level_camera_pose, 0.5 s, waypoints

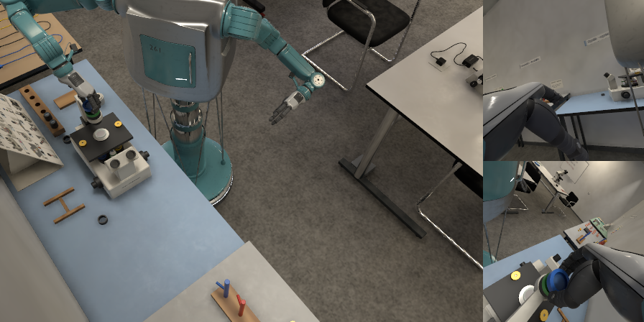R -454 1135 948, 0 100 0, 79 0 -61, 41, tips 15 16 124, 21 73 126, 4 71 125. L 209 1320 1080, -68 67 -29, 21 55 81, 96, tips 15 12 123, 21 -106 124, 4 -106 125. Base. Camera 1471, 5 84 54, 100 -6 0
R387784487500600500579500439041t500500500i500500500m500500500 L552830520432567471521555581096t500500500i500500500m500500500 B500500500

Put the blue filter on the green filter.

R387785486496600499579503439026t501514497i499491498m500494498
